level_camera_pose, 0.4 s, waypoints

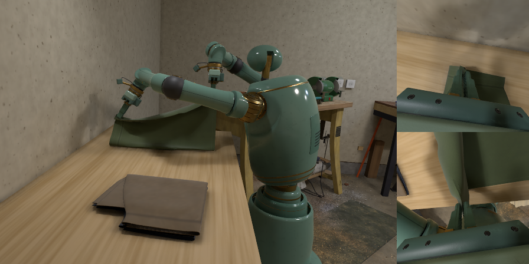R 75 189 1282, -1 98 -21, 3 21 98, 7. L -348 295 1291, -50 85 -16, 3 20 98, 6. Base. Camera 1231, 1 27 96, 100 -6 0
R519547570499598479503521598007 L413574573450585484503520598006 B500500500

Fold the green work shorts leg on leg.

R519552578499597474503526597008 L413576577449584482503523597007
